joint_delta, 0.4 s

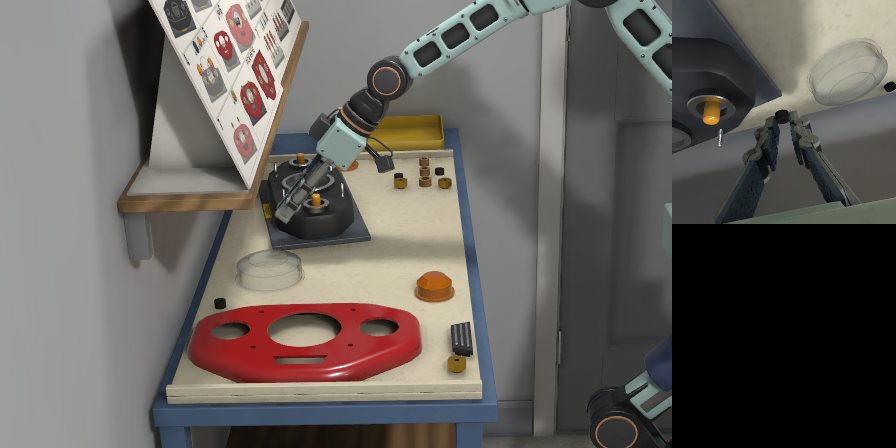R joints -7 33 -10 91 16 18 -14, 742 -2 94, 64 0 -77, 0 100 0, 16. Torso joints 230. Base. Camera 524 1719 809, 7 -91 -40, -100 -6 -5

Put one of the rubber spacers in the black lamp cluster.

R640557566370519575406492 B500500500
